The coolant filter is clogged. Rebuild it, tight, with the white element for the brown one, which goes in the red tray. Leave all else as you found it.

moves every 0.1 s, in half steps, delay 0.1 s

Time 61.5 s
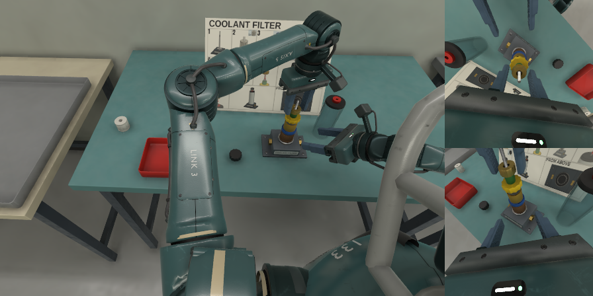C553 R559630355444556561573500568066e662607299 L548617370500600500403500475040e486568327

L500500500500598500500
L500500500500574500478e500502500
L500500500500514500500
L500500500500452500500
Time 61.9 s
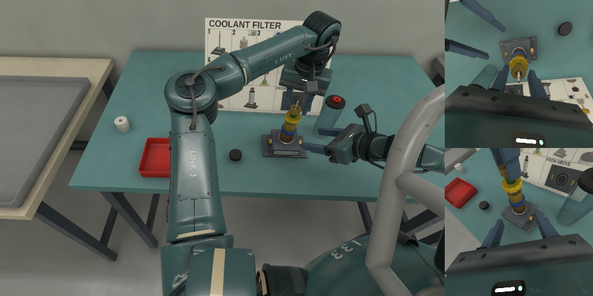C553 R559630355444556561573500568066e662607299 L548617370500600500410501544039e486570328

L500500500500414500500
L500500500500396500500
L500500500498390501500
L500500500498388501500e504482495
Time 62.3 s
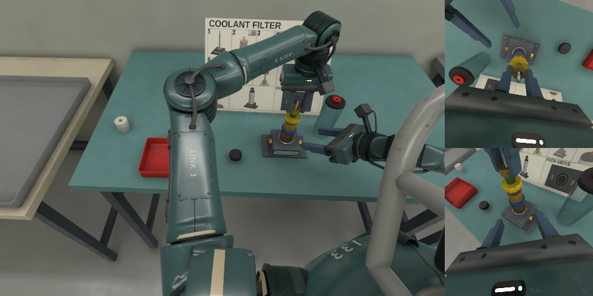C553 R559630355444556561573500568066e662607299 L548617370501600500400501492027e486569328

L501500502500388500500
L501500502500388500500
L501500502500388500500
L501500502498388501500
